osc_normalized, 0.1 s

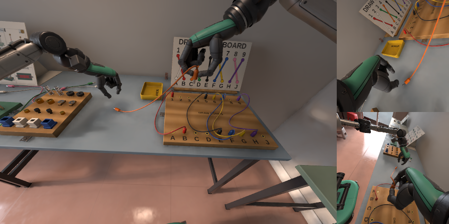R 480 -150 1026, -27 14 -95, 45 89 1, 2, tips 18 34 106, 18 57 108, 7 45 63, -10 44 55, -22 42 50. L 643 117 885, 0 -2 -100, -62 78 -1, 11, tips 15 -28 124, 15 -65 125, 6 -43 74, -10 -40 66, -22 -39 60. Base. Camera 215 -18 1164, 71 -18 -69, -19 -98 6

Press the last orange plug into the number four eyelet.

[0.000, 0.000, 0.000, 0.000, 0.000, 0.000, 1.00, 0.000, 0.000, 0.000, 0.000, 0.000, 0.000, 0.000, 0.000, 0.000, 0.000, 0.000, 0.000, 0.000, 0.000, 0.000, -0.001, 0.001, -0.012, 0.004, -0.001, 0.001, 0.77, 0.000, 0.000, 0.000, 0.000, 0.000, 0.000, 0.000, 0.000, 0.000, 0.000, 0.000, 0.000, 0.000, 0.000, 0.000, 0.000, 0.000, 0.000]
